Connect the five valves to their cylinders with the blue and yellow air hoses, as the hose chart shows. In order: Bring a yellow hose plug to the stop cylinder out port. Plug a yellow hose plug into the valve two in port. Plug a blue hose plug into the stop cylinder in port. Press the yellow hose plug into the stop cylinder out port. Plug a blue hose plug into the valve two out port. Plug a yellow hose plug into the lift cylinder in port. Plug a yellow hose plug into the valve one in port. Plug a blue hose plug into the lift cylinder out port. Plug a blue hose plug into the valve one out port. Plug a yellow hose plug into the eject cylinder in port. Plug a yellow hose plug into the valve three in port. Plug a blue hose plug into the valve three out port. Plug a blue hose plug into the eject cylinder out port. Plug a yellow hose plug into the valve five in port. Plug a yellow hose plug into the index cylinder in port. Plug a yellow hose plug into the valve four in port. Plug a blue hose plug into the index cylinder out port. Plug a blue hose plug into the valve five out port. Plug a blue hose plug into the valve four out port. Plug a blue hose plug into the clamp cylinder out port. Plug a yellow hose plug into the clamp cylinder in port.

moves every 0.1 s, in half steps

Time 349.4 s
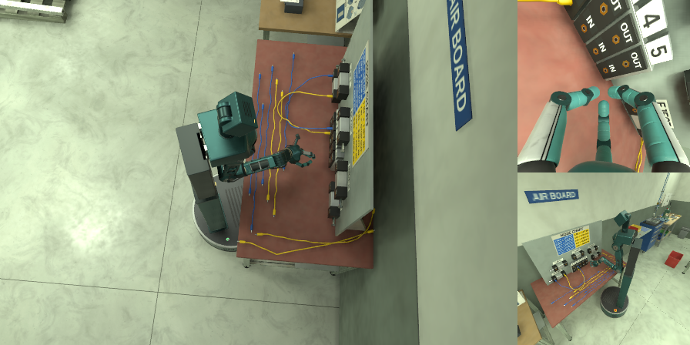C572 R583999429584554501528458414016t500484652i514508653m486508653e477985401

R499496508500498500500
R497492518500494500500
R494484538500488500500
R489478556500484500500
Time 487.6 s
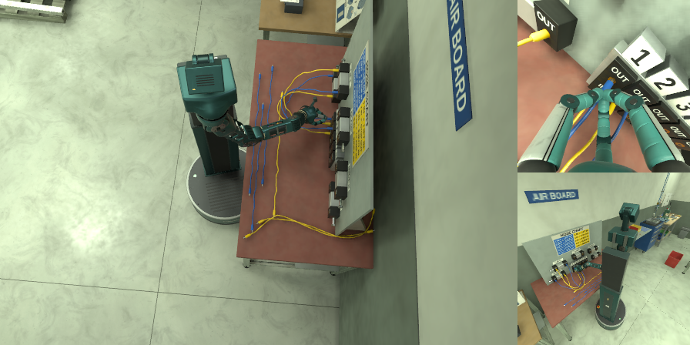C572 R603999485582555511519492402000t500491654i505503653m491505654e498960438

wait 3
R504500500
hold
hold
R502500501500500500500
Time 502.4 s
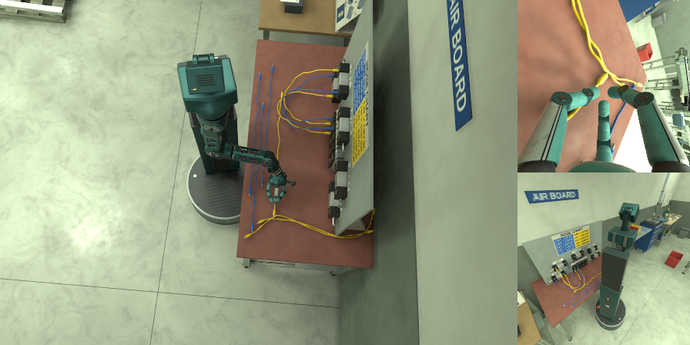C572 R538999374493561421411460478015t500484653i514508653m486508653e462966427

R498510482500498500500
R499512476503496499500
R497514475503496499500
R499518476
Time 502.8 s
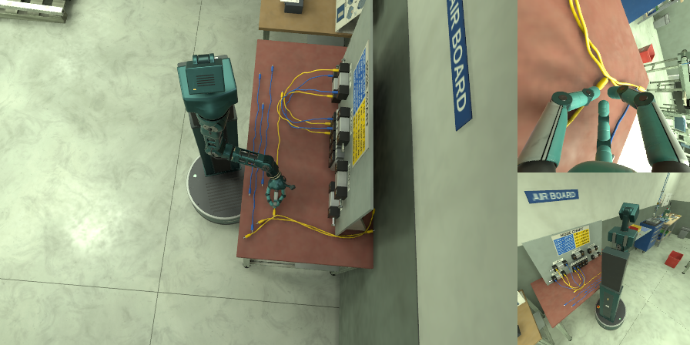C572 R537999370495562421411461475015t500484653i514508653m486508653e463966427

R499520480500498500500
R500518485
R498516488
R498512493
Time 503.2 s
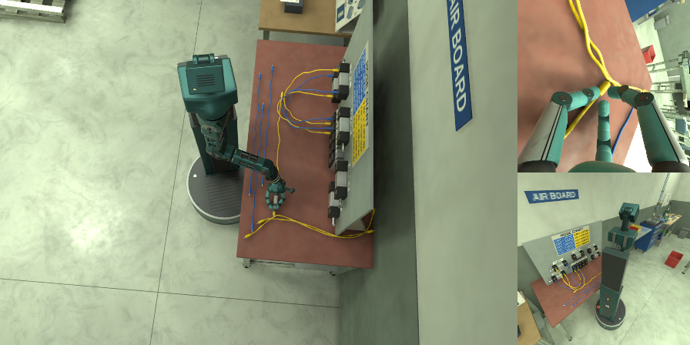C572 R537999367495562421412461475015t500484653i514508653m486508653e464966427

R500510496
hold
R500502500
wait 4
R500502500
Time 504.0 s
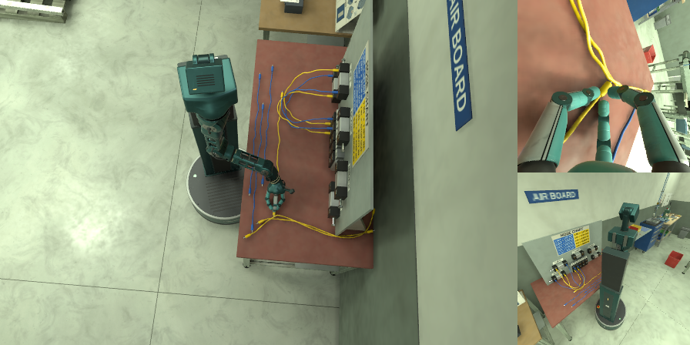C572 R537999366495562421412461475015t500484653i514508653m486508653e465966427

hold
hold
R500502500
hold
Rt500499500
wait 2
R501502503
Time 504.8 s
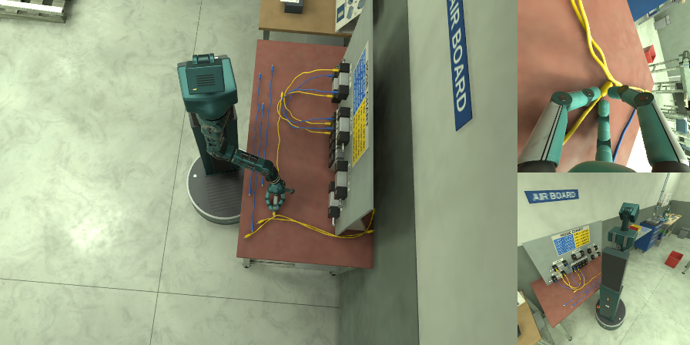C572 R537999366495561421412461475015t500485652i514508653m486508653e465966427

R502502505t500502500i497498500m503498500
R503502503t500504501i495497500m504497500
R502502501
R501502498t500504501i495497500m505497500
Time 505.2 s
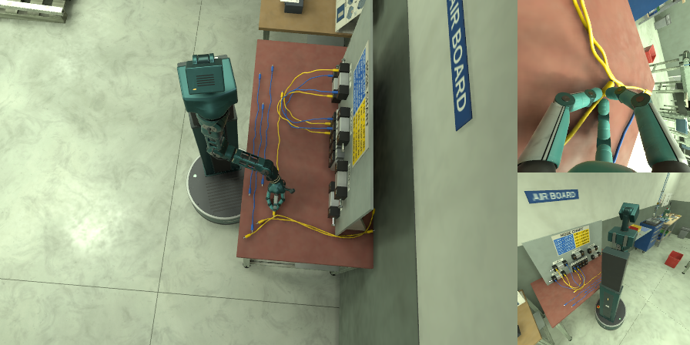C572 R538999367495562421412461475007t500489653i510506653m489506653e465966427

Rt500505500i495497500m505497500
R498504499t500506499i495497499m506497499
Rt500501499i495497500m507496499
R498504499t500503498i498499499m504498498
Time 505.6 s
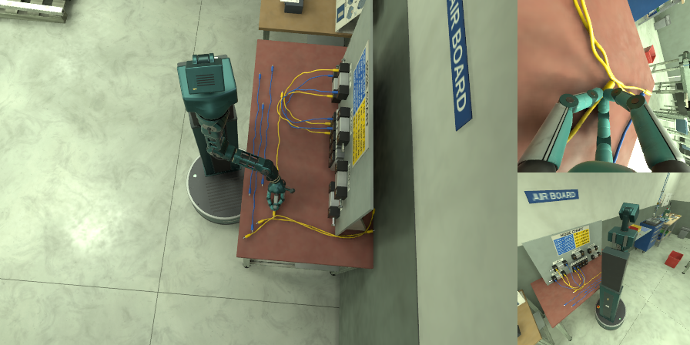C572 R538999367496561421412461475003t500490654i506504653m490506654e465966427

Rt500509496i492495495m510494494
Rt500510496i491495494m511494493
hold
hold
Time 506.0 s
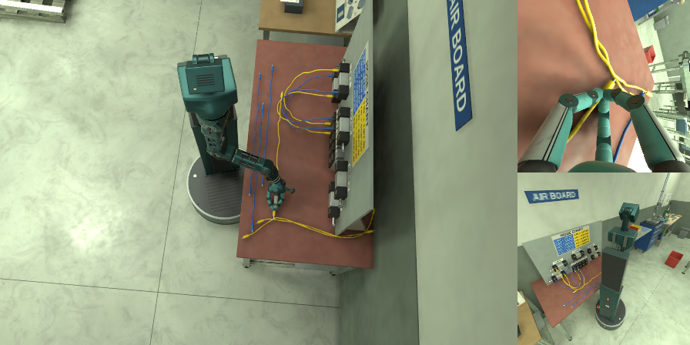C572 R538999367495561421412461475001t500490654i505503653m491505654e465966427

hold
R499500502
R500496504
R500494511
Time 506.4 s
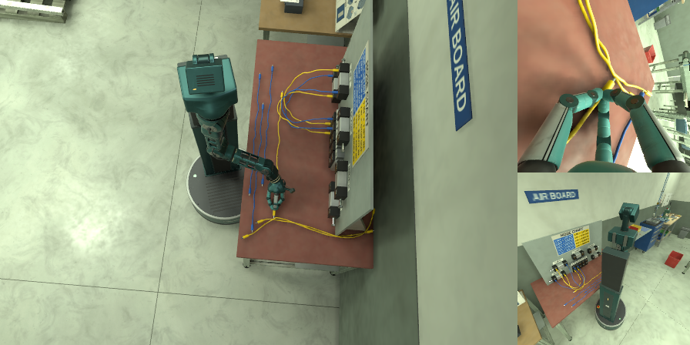C572 R538999367495561421412461475000t500490654i505503652m491505654e465966427

R502492516i493496496
R502490518
R501486513
R502490507
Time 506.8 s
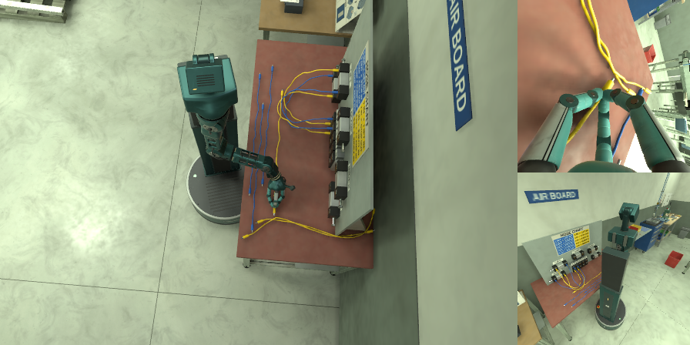C572 R538999370495562421412461475000t500490654i505503652m491505654e464966427

hold
hold
hold
R500494496
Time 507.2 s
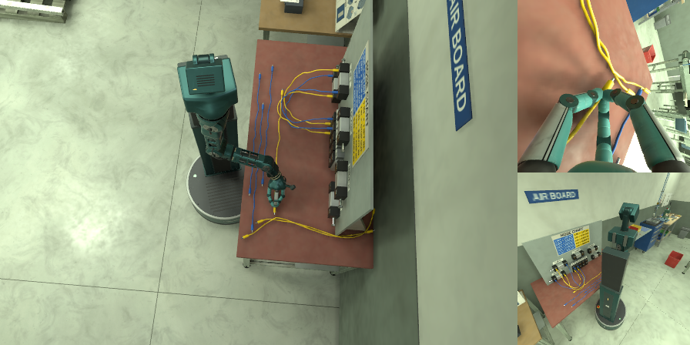C572 R538999371495562421412461475000t500490654i505503652m491505654e464966427

R500486489
R500472478
R500462468498500499500
R500460457
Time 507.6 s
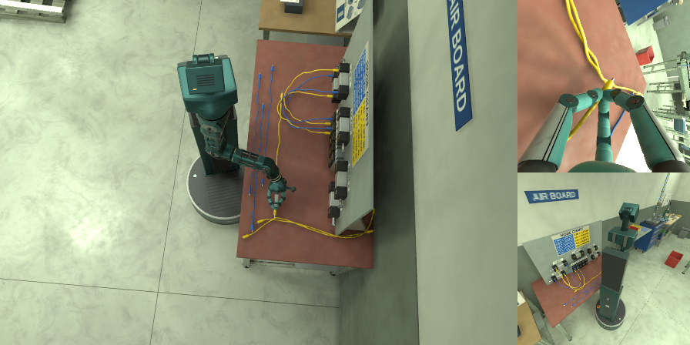C572 R538999366495561421411461475000t500490654i505503652m491505654e463966427

R503464449497498501500
R506470446
R504478446498498499500
R505482444498496499500
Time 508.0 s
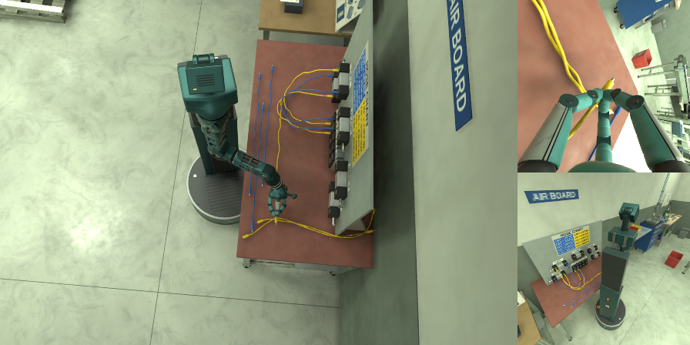C572 R539999354497560420412461474000t500490654i505503652m491505654e467966426

R508482441498496499500
R508484436498496499500
R508486435500494500500
R508490435500494500500
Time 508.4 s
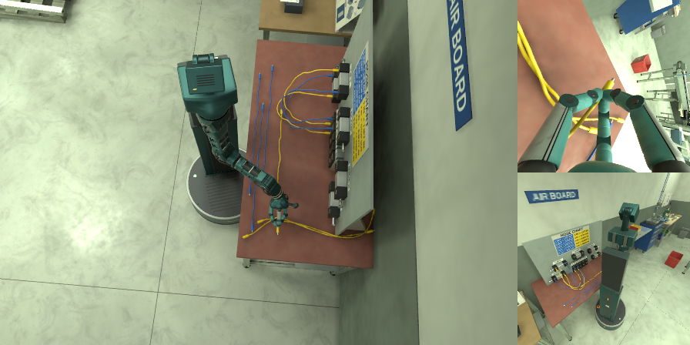C572 R541999341500560420413461471000t500490654i505503652m491505654e472966422

R509490433500494500500
R510492431500494500500
R511492427500494500500
R512494425500492500500
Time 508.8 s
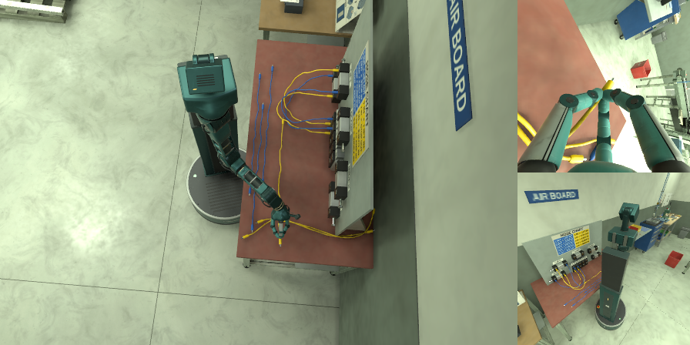C572 R543999326503560420414461467000t500490654i505503652m491505654e479965415

R512494425500492500500
R511496429502492501500
R510496437502494501500
R508498454500496500500
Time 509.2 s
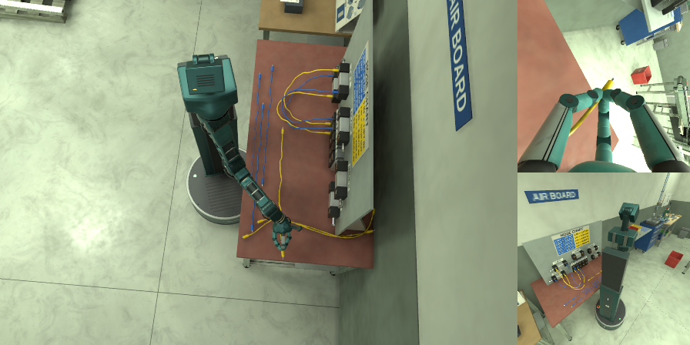C572 R546999312507560421416460462000t500490654i505503652m491505654e486961403

R505498472500496500500
hold
R501498498
hold
R500500500
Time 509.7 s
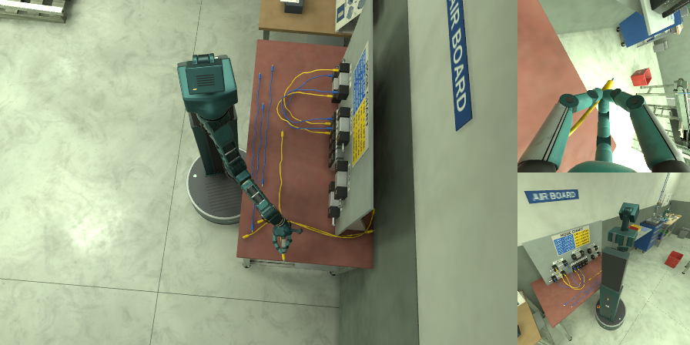C572 R546999309508560421417460461000t500490654i505503652m491505654e487960400

hold
R500510500e500510500
R500524500e500524500
R500534500e500534500
R500528500e500530500
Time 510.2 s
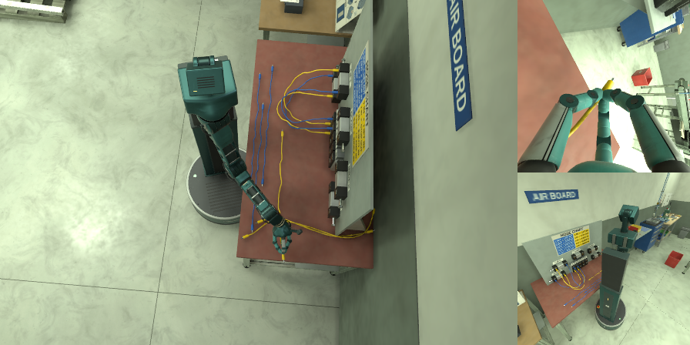C572 R547999309508560421417460461000t500490654i505503652m491505654e487964400

R500514500
hold
hold
hold
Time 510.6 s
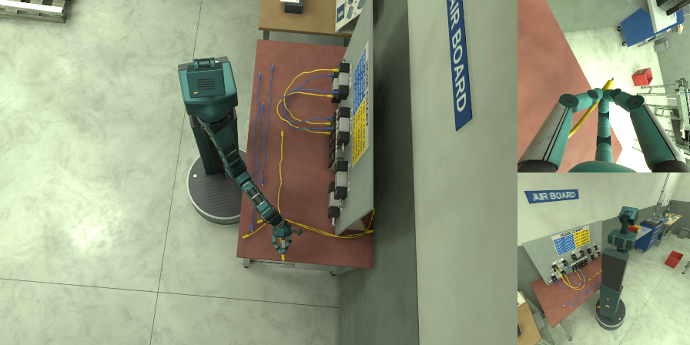C572 R547999309508560421417460461000t500490654i505503652m491505654e487966400

hold
R502498501500496500500
R507494503500492500500
R515488506500486500500
R522484511500478500500
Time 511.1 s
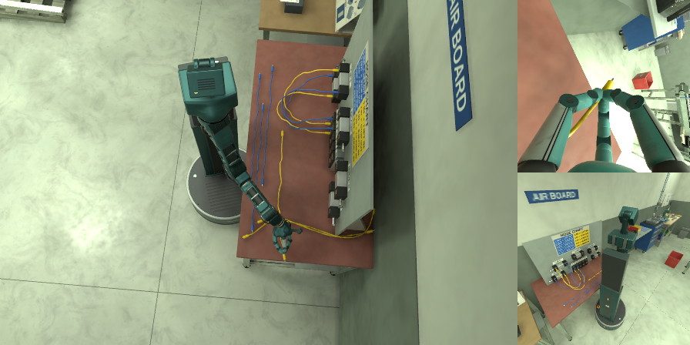C572 R548999310513560421419460456000t500490654i505503652m491505654e487966400

R526476515500472500500
R529474520500470500500
R530476522500468500500
R531480525500468500500
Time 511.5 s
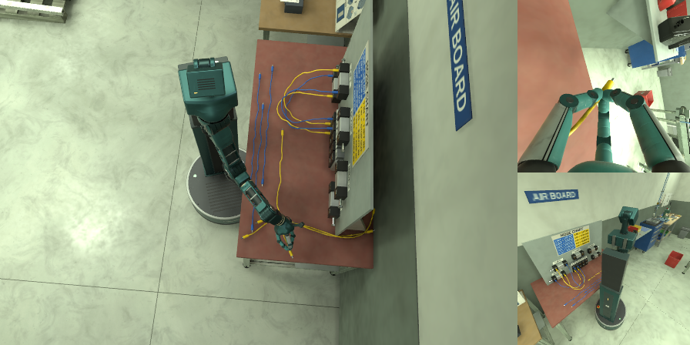C572 R555999314529560426430460440000t500490654i505503652m491505654e486966400

R530480527500468500500
R530482529500468500500
R530486529501470498500
R527488530499470497500
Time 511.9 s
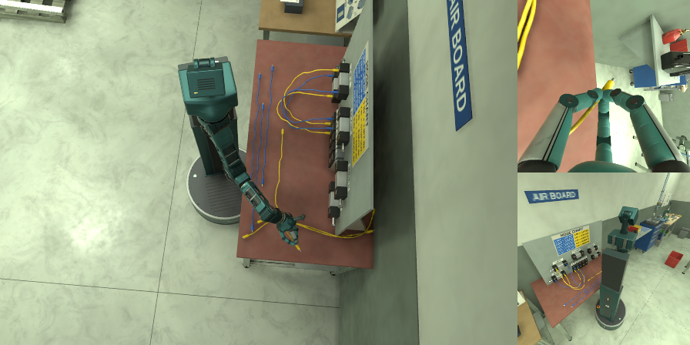C572 R561999320546560434446460426000t500490654i505503652m491505654e487966399

R526492532498468499500
R526496532498468499500
R527498536500468500500
R527500541500468500500
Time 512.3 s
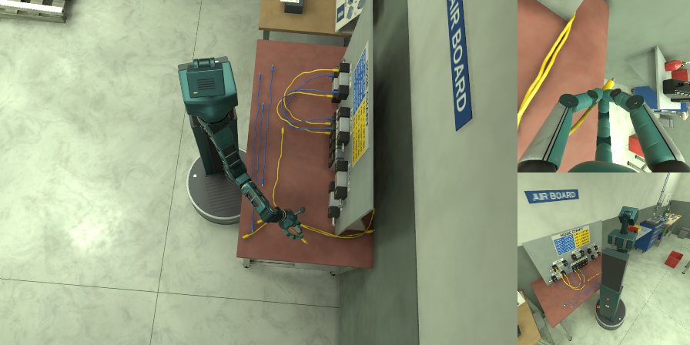C572 R567999328560559446464460416000t500490654i505503652m491505654e488965398

R525500546501466498500
R521500549501466498500
R521500549500468500500
R525500551500468500500
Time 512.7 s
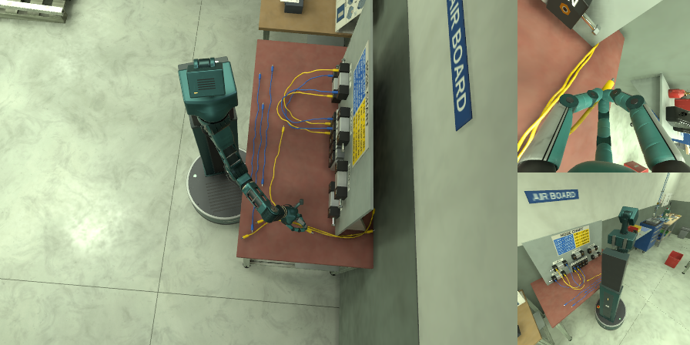C572 R573999338572558462485460410000t500490654i505503652m491505654e489965398

R523500550500468500500
R521500549500470500500
R523506550501470498500
R528510550501470498500
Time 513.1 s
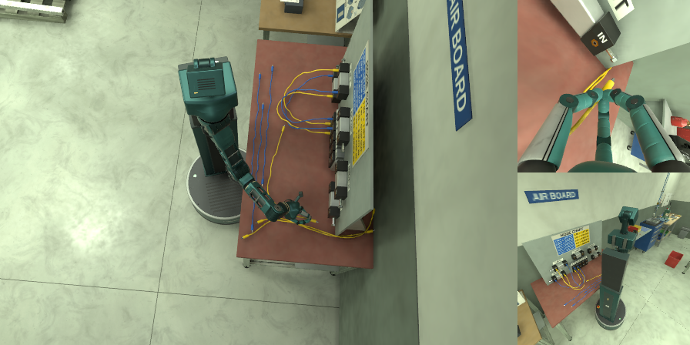C572 R577999348578558476502459409000t500490654i505503652m491505654e491964397

R529518548501472498500
R527522545500476500500
R525526534500482500500
R522524521500488500500
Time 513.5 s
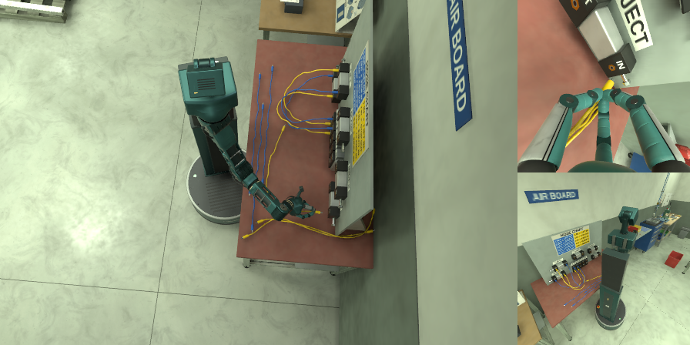C572 R584999359582557493520459411000t500490654i505503652m491505654e495962396

R516520508
R513516501
R509512499
R504506500
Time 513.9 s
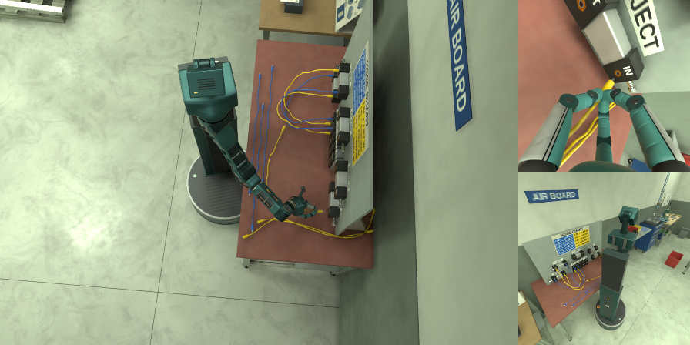C572 R587999360582557495522459411000t500490654i505503652m491505654e498960394

R502502501
hold
hold
hold
R505500498
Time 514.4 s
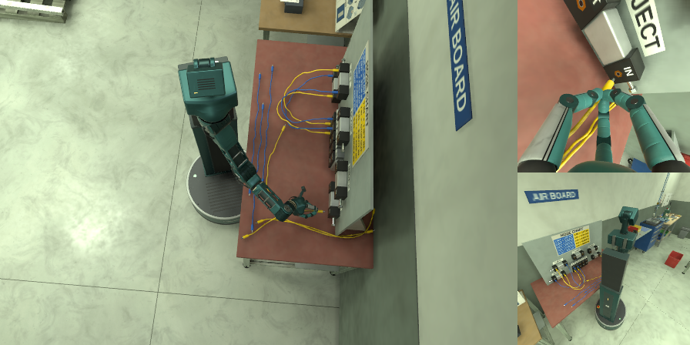C572 R587999361582557494522459411000t500490654i505503652m491505654e498960394

R512500496
R516500498
R516498498
R513500499
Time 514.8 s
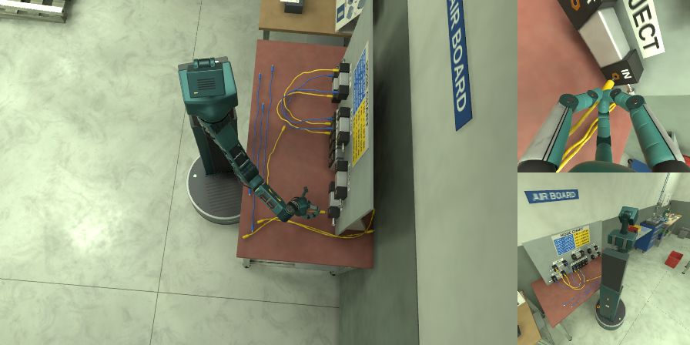C572 R590999360582557494522459411000t500490654i505503652m491505654e501958393

R509500499
R506500500
R507498498
R507498498
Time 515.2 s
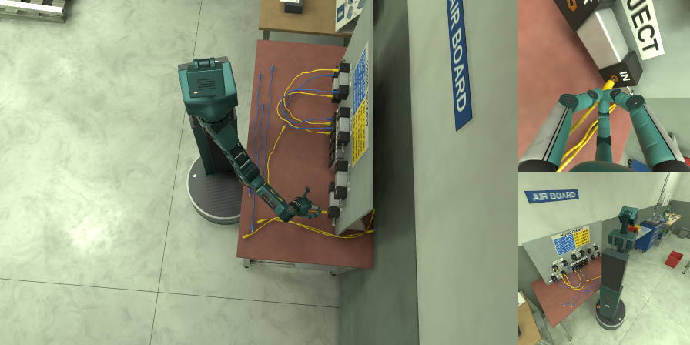C572 R592999360582557494522459411000t500490654i505503652m491505654e502957392

R506500500
R506500500
R507498498
R507498498
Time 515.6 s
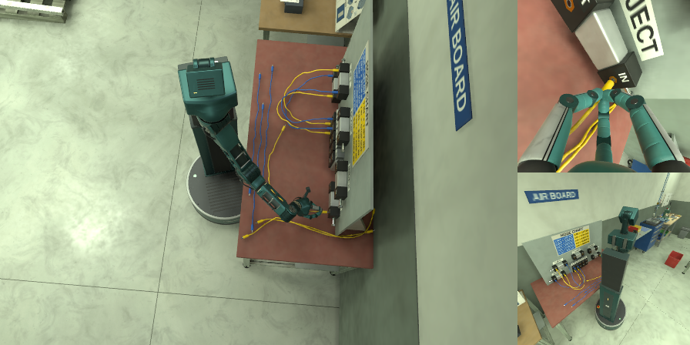C572 R593999360582557494522460411000t500490654i505503652m491505654e503957392

R509500499
R509500499
hold
hold
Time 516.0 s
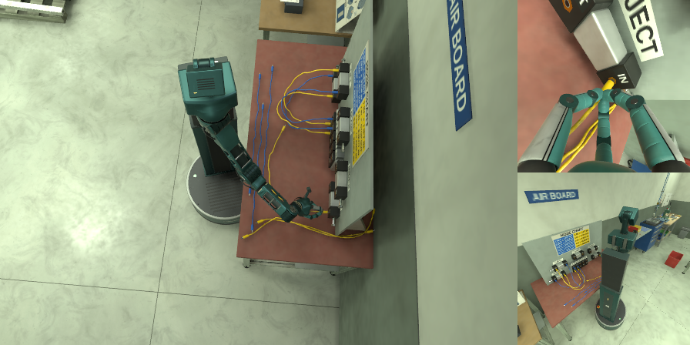C572 R594999360582557495522460411000t500490654i505503652m491505654e504956391

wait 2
Rt500507496i495497496m509495494
Rt500501497i501500498m503498496
Rt500495499i508504500m497502498
Rt500493500i510506501m494503499
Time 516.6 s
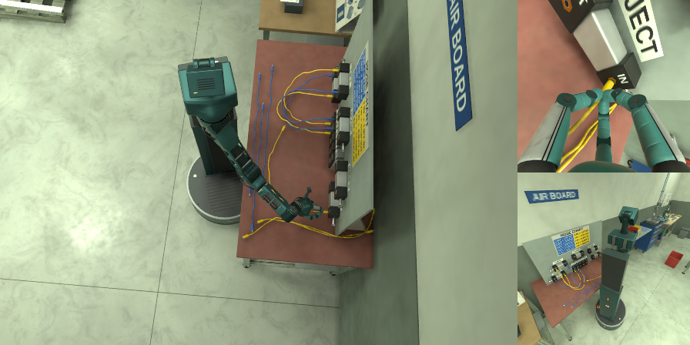C572 R594999360582557494522459411004t500489652i506504651m490506653e504956391

R500500500t500493500m494503499
hold
Rm498501500
hold
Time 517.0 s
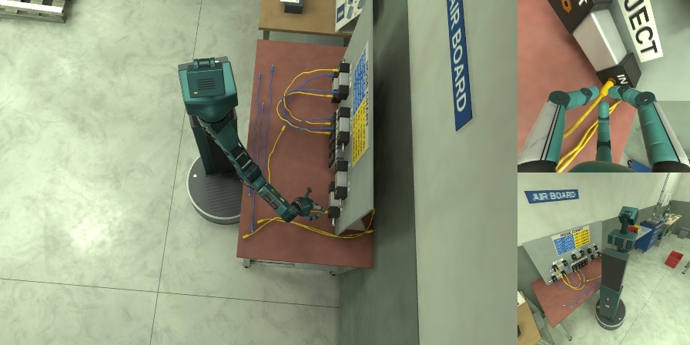C572 R594999360582557495522459411018t500482652i515508653m485509652e504956391

hold
R497500501t500501500
R496500500498500493500
R496502500498500482500
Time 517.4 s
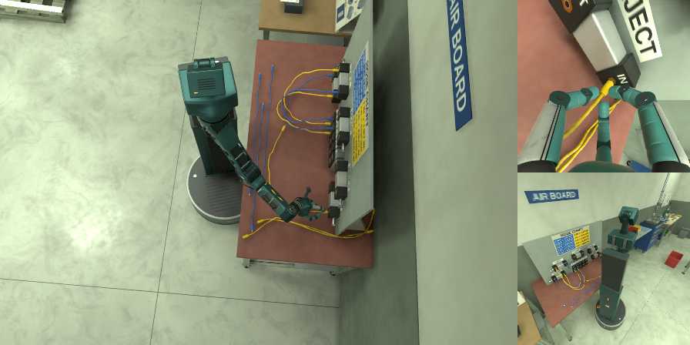C572 R594999360584554494521458412019t500483652i515509653m484509652e503957392

R496506499497500475500
R496508499498500473500
R498506499498500473500
R498506499498500473500
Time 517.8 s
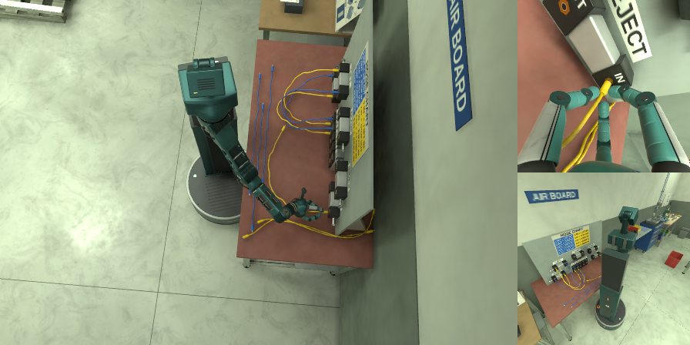C572 R593999359593537494512453412018t500483652i515509653m484509652e500958392

R498506499498500478500
R500502500
hold
hold
Rt500504500i495497500m504498500
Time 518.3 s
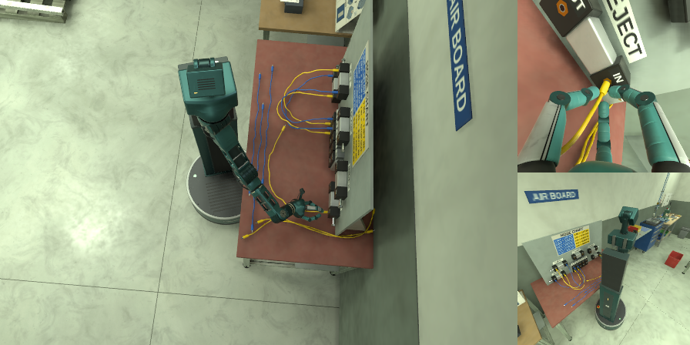C572 R593999359595530493509452413018t500483652i515509653m484509652e500958391

hold
Rt500504500m504498500
Rt500501500i498499499m501499500
Rt500506497i491495495m508495496
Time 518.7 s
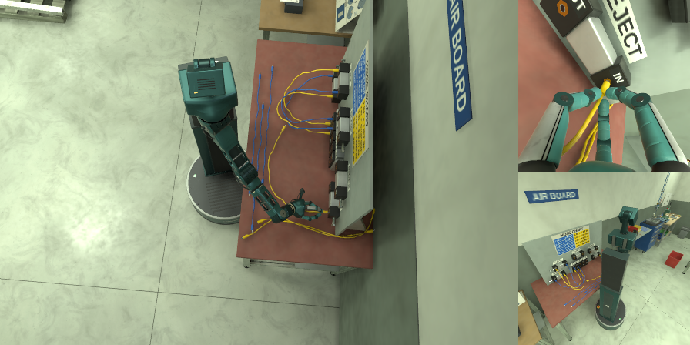C572 R593999360595530493509452413009t500487652i511506653m488507652e500958391

Rt500502500i499500500m502499500
Rt500504498i494497497m506497497
Rt500510495i489494493m513492492
Rt500516492i482490488m520489487
